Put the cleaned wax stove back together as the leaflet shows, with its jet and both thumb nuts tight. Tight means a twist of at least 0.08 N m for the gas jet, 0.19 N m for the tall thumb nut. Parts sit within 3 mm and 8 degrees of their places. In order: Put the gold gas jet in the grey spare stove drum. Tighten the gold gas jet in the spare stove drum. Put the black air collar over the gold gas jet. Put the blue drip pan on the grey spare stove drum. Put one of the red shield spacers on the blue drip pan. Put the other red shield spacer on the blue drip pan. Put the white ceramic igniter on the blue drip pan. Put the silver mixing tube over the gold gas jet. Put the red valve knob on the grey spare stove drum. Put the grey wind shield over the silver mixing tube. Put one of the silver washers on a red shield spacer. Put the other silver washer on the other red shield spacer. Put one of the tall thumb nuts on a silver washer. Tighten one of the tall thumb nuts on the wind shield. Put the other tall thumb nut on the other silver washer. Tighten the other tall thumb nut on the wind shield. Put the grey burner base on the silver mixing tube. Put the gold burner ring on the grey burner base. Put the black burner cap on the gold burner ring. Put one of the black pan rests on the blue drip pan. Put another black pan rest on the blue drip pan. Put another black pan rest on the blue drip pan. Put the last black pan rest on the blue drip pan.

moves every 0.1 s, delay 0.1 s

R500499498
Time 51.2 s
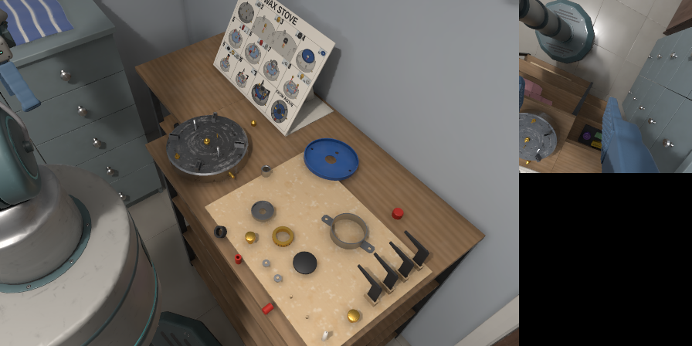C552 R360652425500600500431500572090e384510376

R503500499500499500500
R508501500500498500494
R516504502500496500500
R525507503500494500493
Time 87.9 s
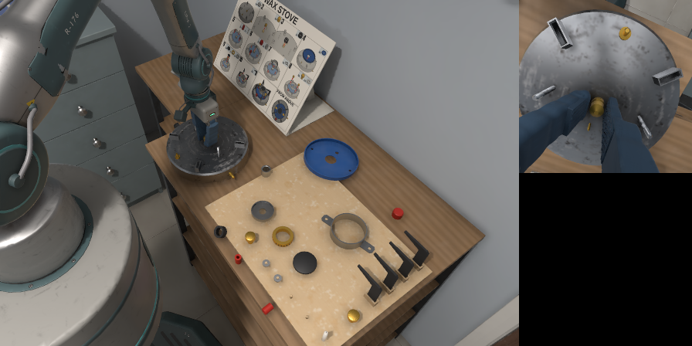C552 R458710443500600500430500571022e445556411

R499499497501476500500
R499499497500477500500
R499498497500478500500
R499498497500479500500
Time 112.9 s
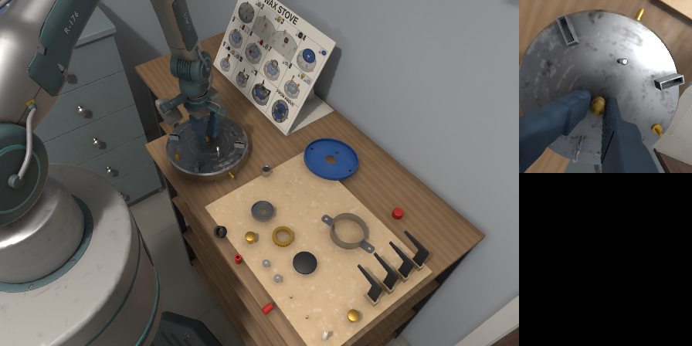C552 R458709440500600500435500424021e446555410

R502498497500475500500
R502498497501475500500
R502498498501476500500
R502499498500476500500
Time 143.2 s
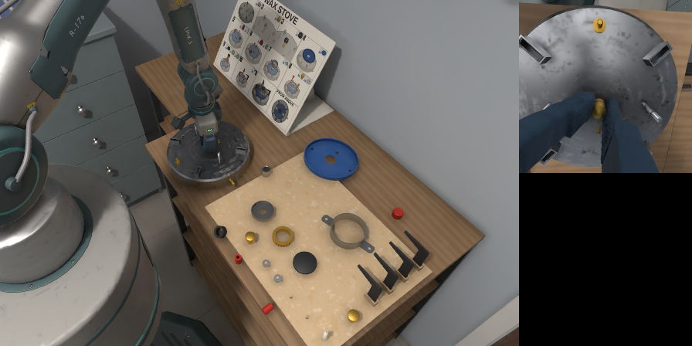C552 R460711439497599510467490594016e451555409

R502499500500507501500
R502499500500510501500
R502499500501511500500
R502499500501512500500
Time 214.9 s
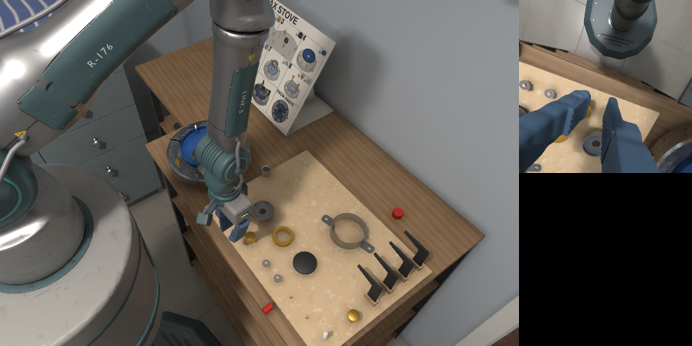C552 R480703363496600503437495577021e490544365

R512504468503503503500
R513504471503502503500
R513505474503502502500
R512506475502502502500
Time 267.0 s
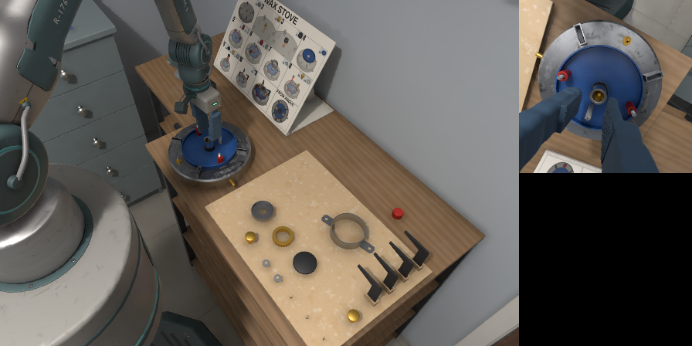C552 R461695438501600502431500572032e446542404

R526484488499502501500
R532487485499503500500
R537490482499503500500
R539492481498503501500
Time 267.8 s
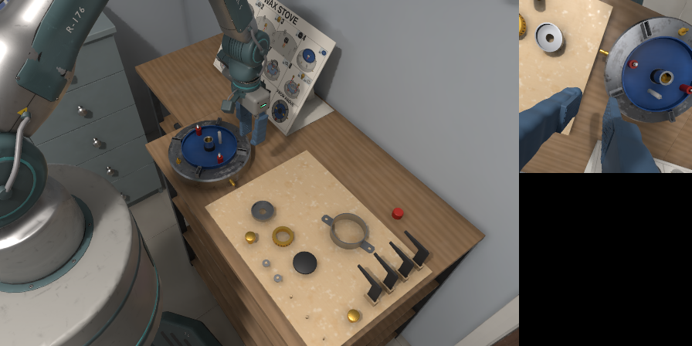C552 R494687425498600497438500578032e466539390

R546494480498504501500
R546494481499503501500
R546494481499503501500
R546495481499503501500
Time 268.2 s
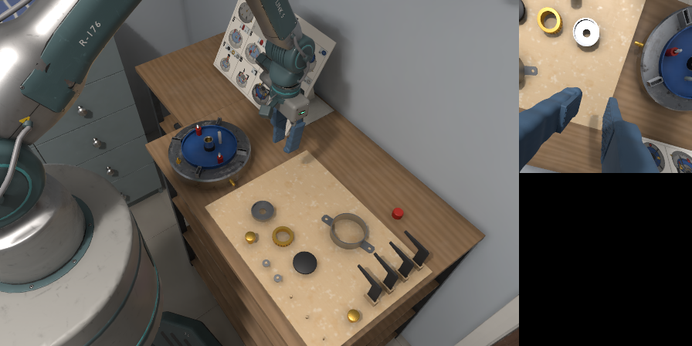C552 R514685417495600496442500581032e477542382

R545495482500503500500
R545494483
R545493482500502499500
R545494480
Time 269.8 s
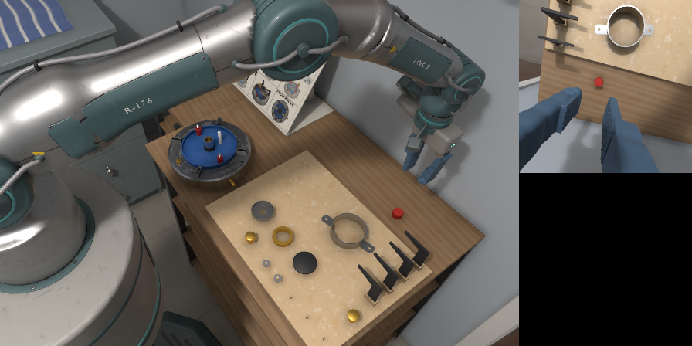C552 R582679391499600500446500584032e503569359

R499499500
hold
R498499500
hold
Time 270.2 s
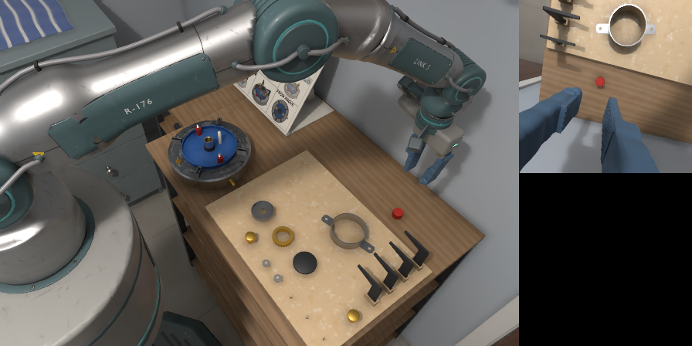C552 R582679391500600500446500584032e503569359

hold
R497498501
R496498502
hold
hold
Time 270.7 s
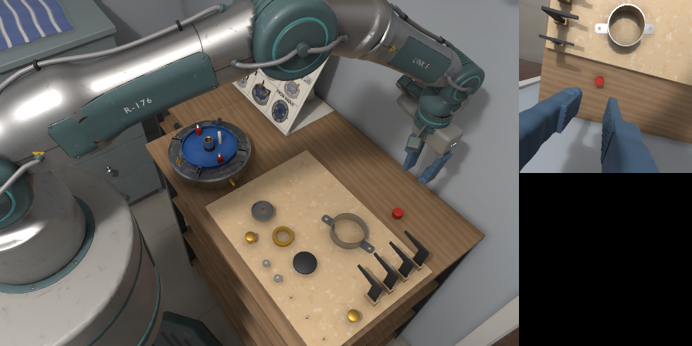C552 R581679391500600500446500584032e503569360

hold
R498499499
R498503500e501510500
R498509500e501516501
R498516500e501522501
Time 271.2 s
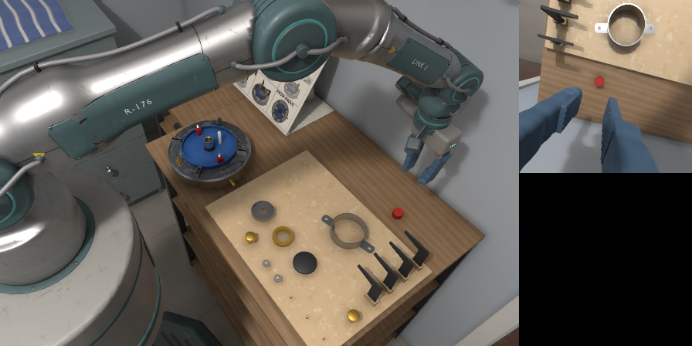C552 R581681391500600500446500584032e503571360

R498521500e501526501
R498521500e501527501
R498518500e501525501
R499515500e500523500
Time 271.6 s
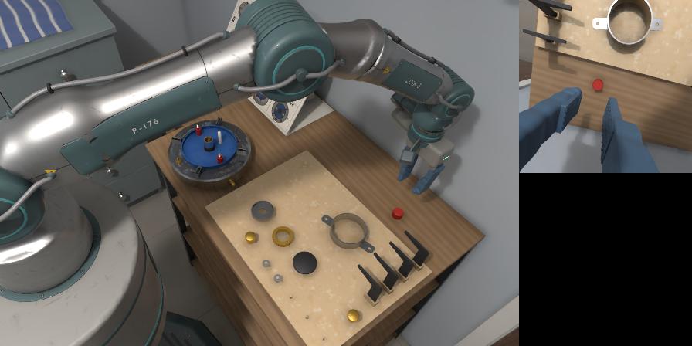C552 R581690391500600500446500584032e503580360

R498516500e500524501
R498518499e501525500
R498517500e501524500
R499518500e500525501
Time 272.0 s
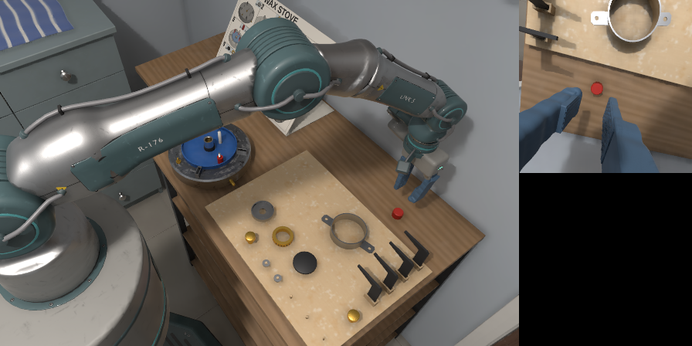C552 R581699391500600500446500584032e503588360

R498518500e501525501
R498517500e500524501
R499517500e500524500
R498517500e501524500
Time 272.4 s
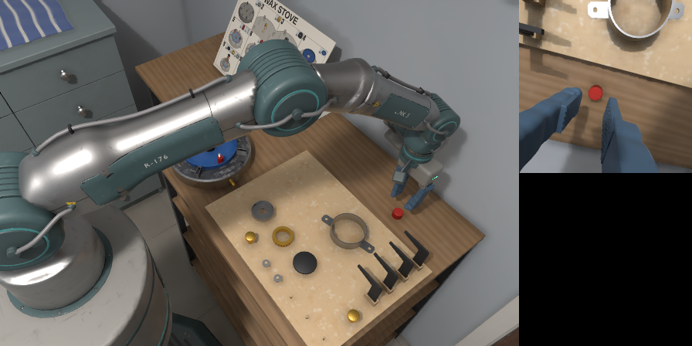C552 R581707391500600500446500584032e503596360

R498516500e500523501
R499516500e500523500
R498516499e501522500
R499511499e500519500
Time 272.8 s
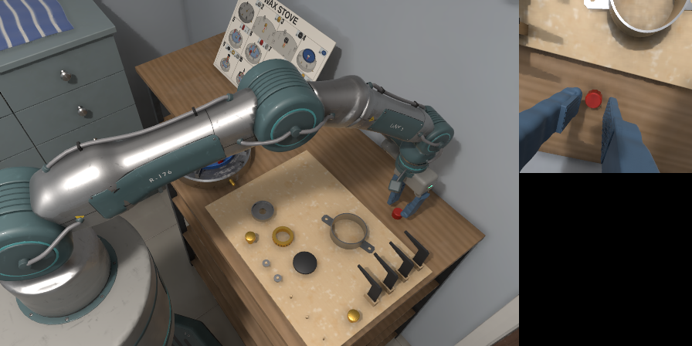C552 R581715391500600500446500584032e503604360

Re500513500
R498499500
hold
hold
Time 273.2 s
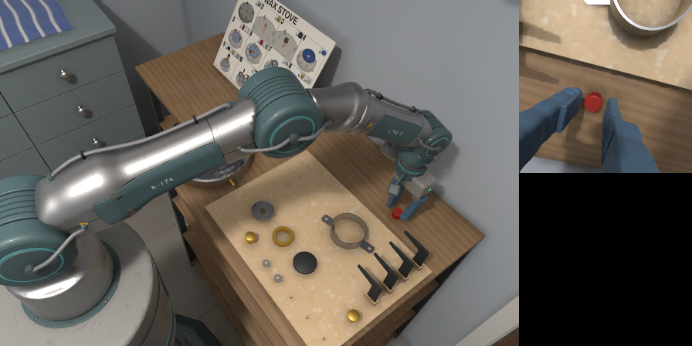C552 R581716391500600500446500584032e503606360

hold
hold
R499500500
R499501500
R500502499
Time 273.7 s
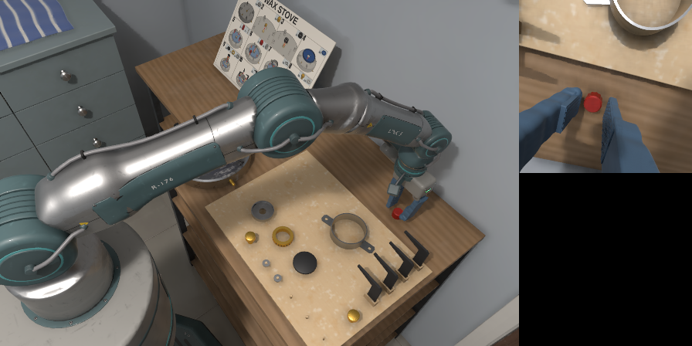C552 R581716391500600500446500584032e503607360

R500503498
R499504498
R499504500
R499504501500500499500
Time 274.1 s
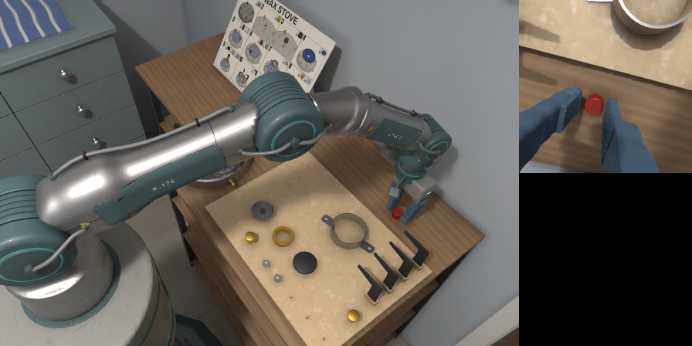C552 R582719391500600500446500584032e504608360

R499505500
R499505500
R499505500
R498503500
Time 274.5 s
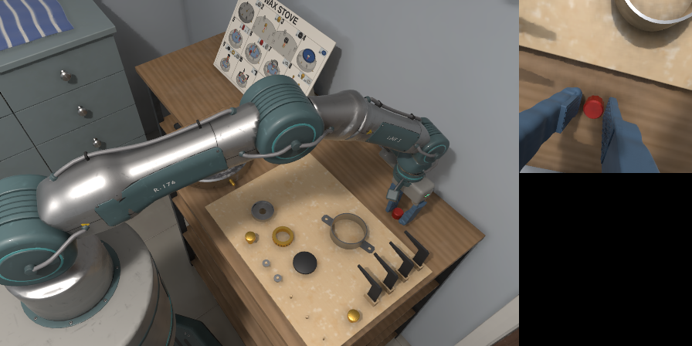C552 R582721391500600500446500584032e504611360

R498501500
R498500500
hold
hold
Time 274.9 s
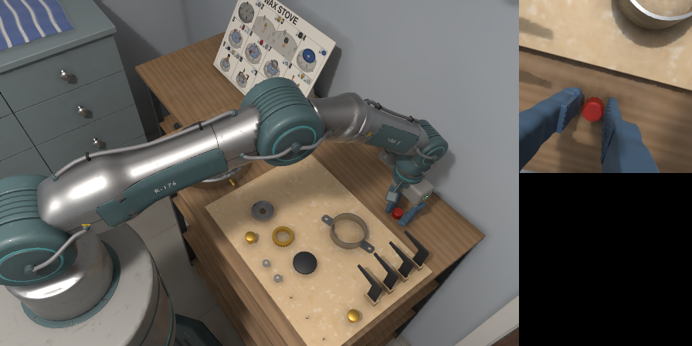C552 R582723391500600500446500584032e504611360

hold
R499498499500500500496
R500498498500500500493
hold
hold
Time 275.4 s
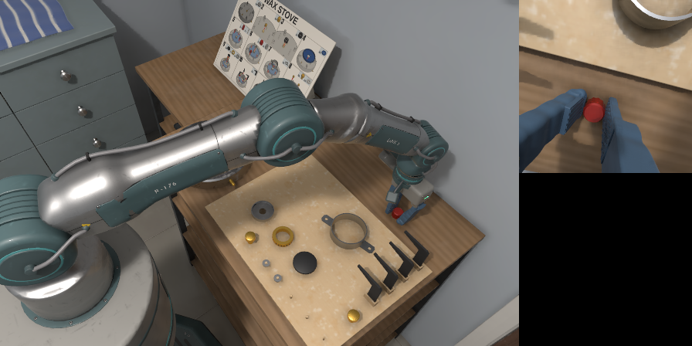C552 R582722391500600500446500584027e504611360

R498499500500500500492
hold
hold
R498499500500500500504
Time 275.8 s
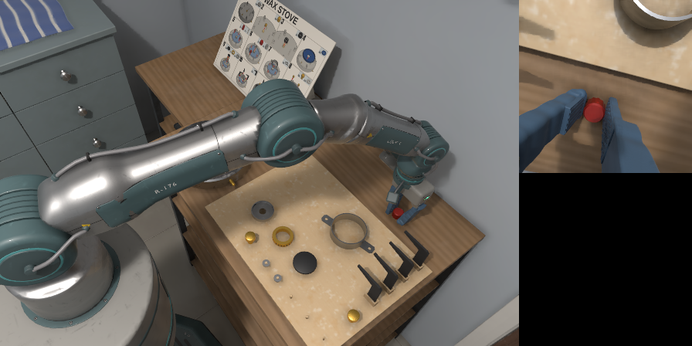C552 R582723391500600500446500584026e504611360

hold
hold
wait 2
R498497500
R498495500
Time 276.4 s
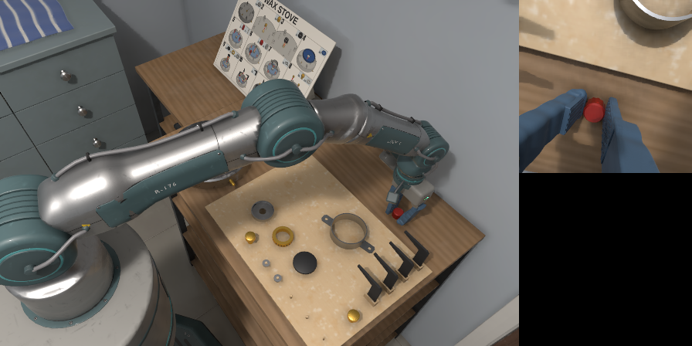C552 R582722391500600500446500584026e504611360

R499492500
R498489500
R493484501
R488480503
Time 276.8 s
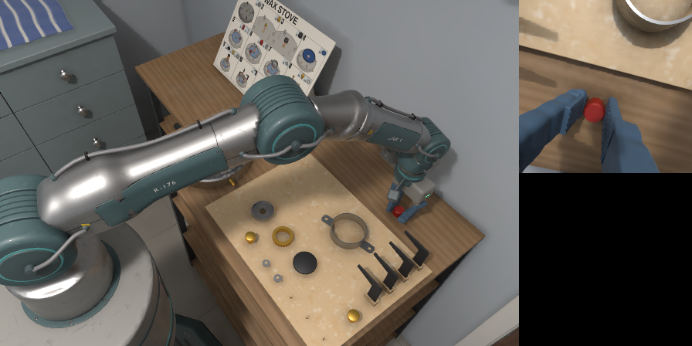C552 R581719391500600500446500584026e504607360

R480478506
R473477507500500501500
R465476508
R459477509499501501500
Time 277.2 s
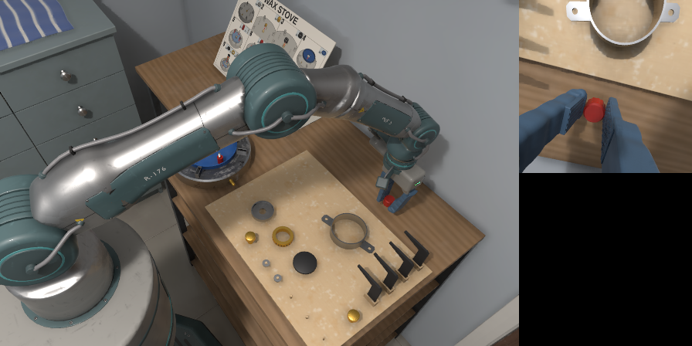C552 R571709394500600500446500584026e498592361

R455481510499501501500
R453485510499502502500
R452490509
R450493508499502502500
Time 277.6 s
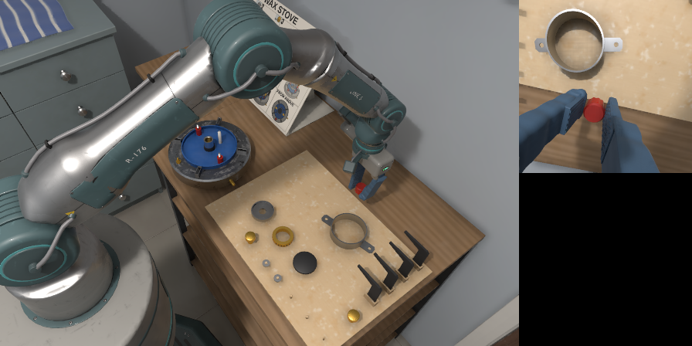C552 R551703398499600499448500585026e488576364

R449495506499503502500
R448496504
R448497504499502501500
R448497506
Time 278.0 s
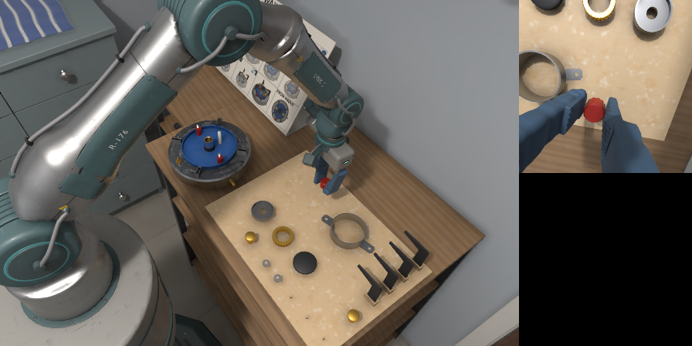C552 R529702400498600498451501587026e478566367

R449497506
R449497504500501501500
R449497503
R449497503
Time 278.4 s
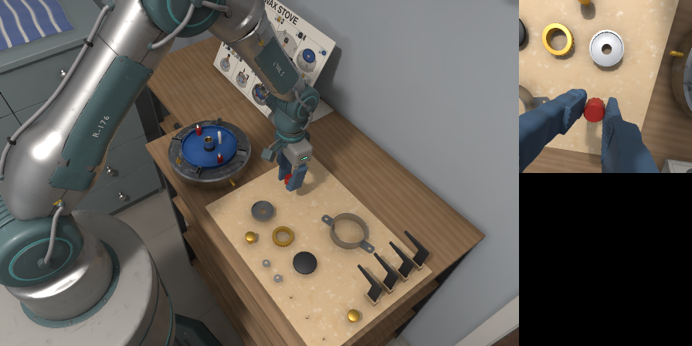C552 R507701402498600498452501588026e467558369

R450496503500499500500
R450496504500498500500
R450497504501498500500
R450498505501497500500
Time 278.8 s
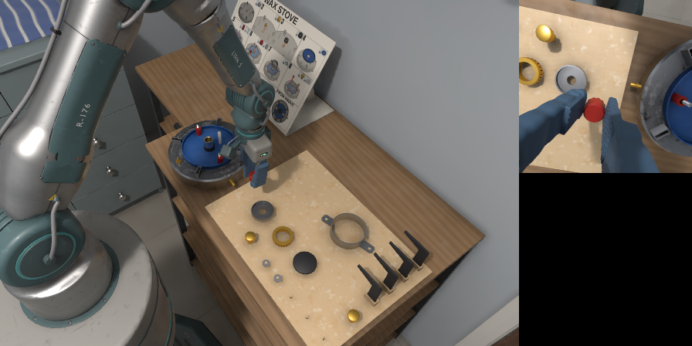C552 R486700404499600498450501587026e456552372

R451498508501497499500
R451498511501497500500
R452499514501497500500
R453500518
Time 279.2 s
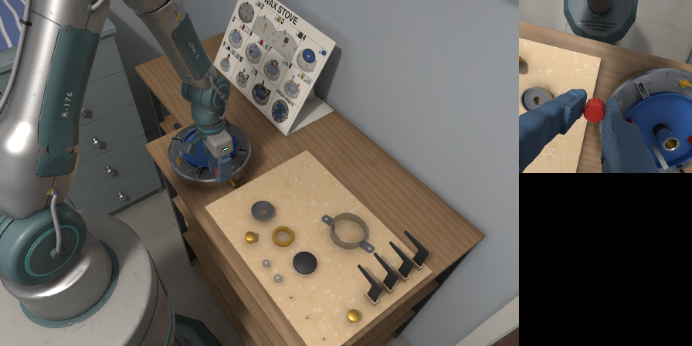C552 R465700408500600499446501584026e444549376

R456500524501499501500
R458500527
R463502526
R469504523
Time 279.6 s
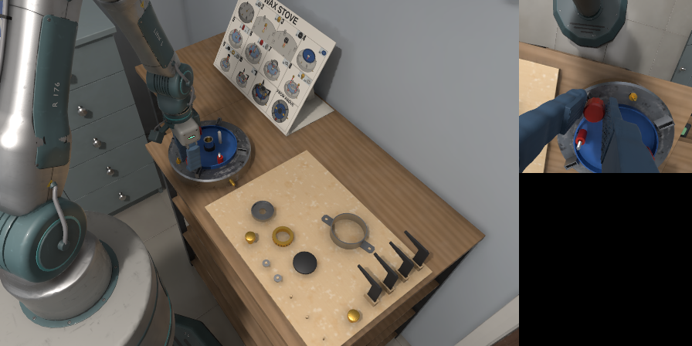C552 R447701419500600499445501584026e433550382

R477506518
R484507513501500500500
R491506508
R495506504
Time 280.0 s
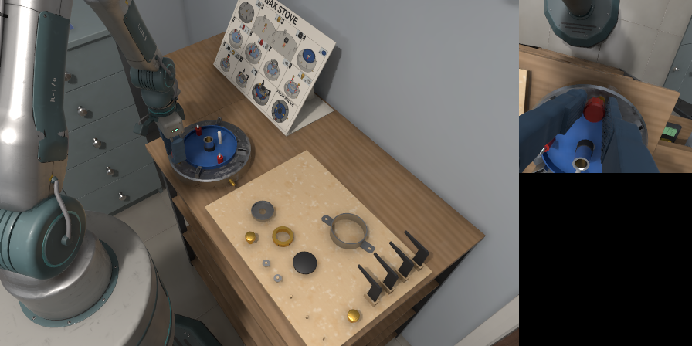C552 R439704425500600499445501584026e428553388

R499504502
R500502501
hold
hold
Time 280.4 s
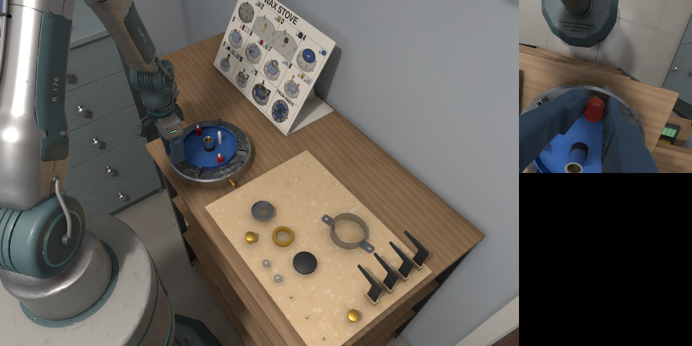C552 R438706426500600500445500584026e429554389

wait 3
R501499498
R502499497
hold
hold
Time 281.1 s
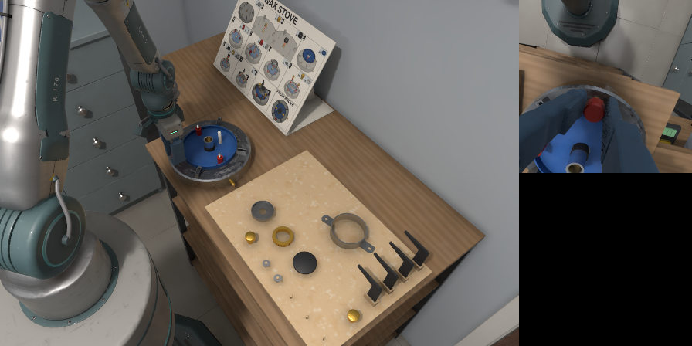C552 R439706426500600500445500584026e429554389

R500499499
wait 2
R501500499
R501501499
R501502499501501500500
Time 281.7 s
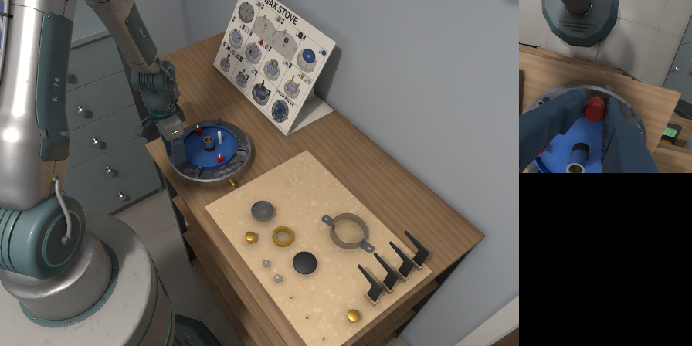C552 R439706426500600500445500584026e429555389

hold
R500501498
R500501499
R500501499
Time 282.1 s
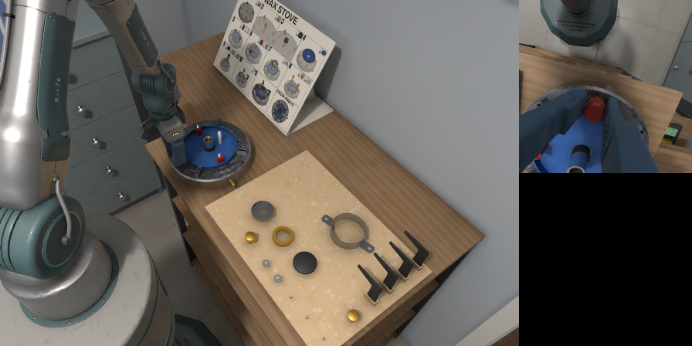C552 R439708426500600500446500584026e430555390

R500500498
hold
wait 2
R501500498
R501501499
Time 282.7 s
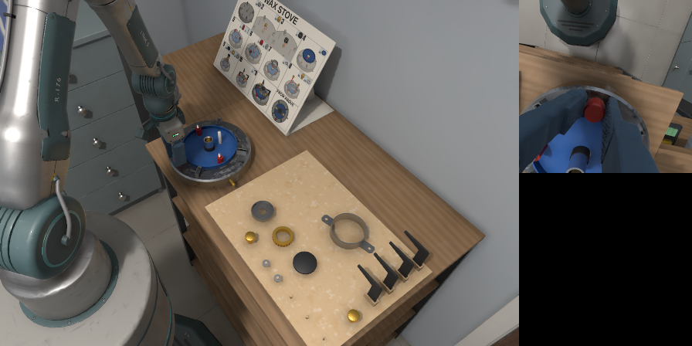C552 R439708426500600501446500584026e430555390

R500503499
R500503499
R501503499
R501503499
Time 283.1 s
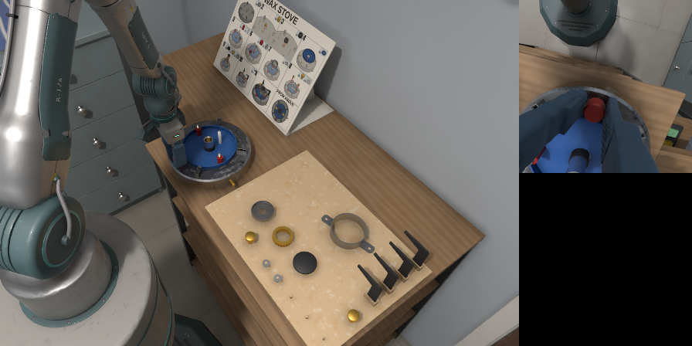C552 R439709426500600500446500584026e430557391

R501503499
R501502499
R501502499
R501502499
R501503499
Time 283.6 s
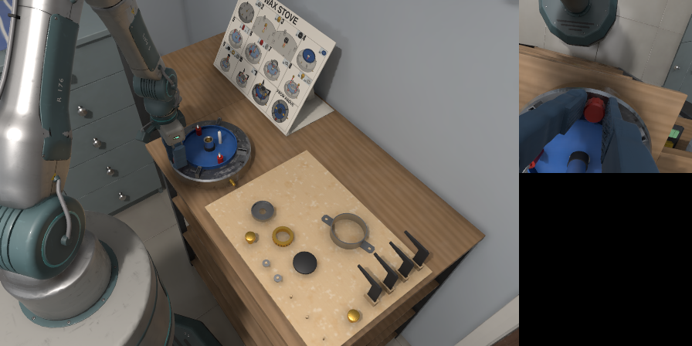C552 R439710426500600500446500584026e430557392

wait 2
R501504499
R501505498
R501506498
R501506498
hold
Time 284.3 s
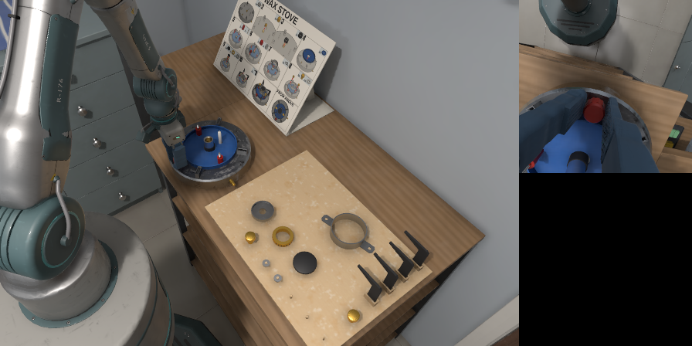C552 R439711426500600500446500584026e430558393

hold
hold
R500502498
R501500498500500501514
R501499498500500501507
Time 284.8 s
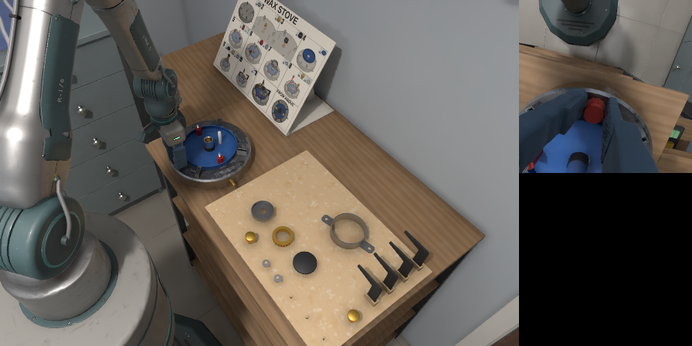C552 R439711426500600500446500584026e430558392

hold
hold
hold
hold
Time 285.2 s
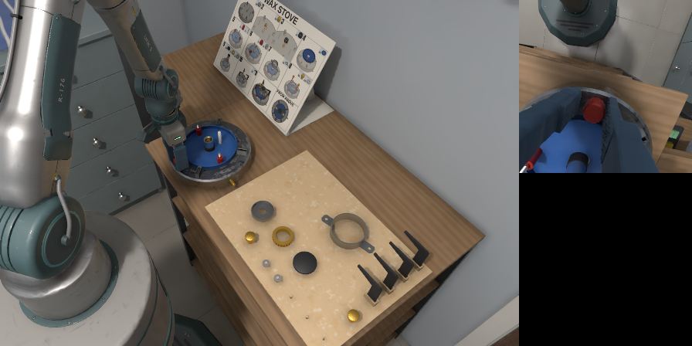C552 R440711426499600500446499584033e431558392

R500499498
hold
R500498499
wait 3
R499498499
R499495499
R499492499
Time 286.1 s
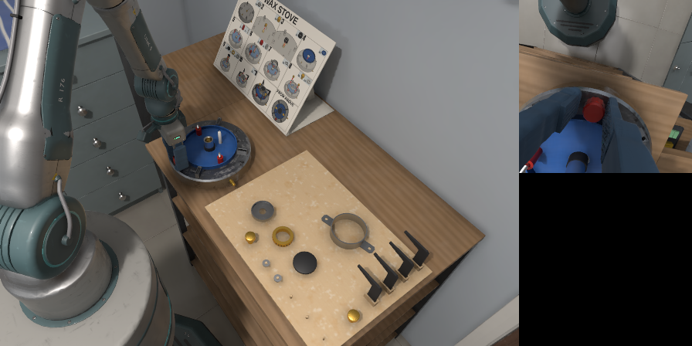C552 R439710426499600500446500584033e430557392

R500487499
R500483499
R502480498
R505478495500501500480
